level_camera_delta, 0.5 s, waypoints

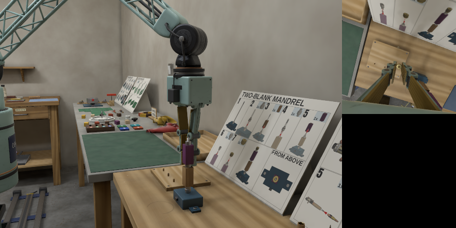R 51 263 853, 0 100 0, 51 0 -86, 19. Camera 346, 0 15 99, 100 0 0

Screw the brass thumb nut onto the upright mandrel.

R498432484501436500491
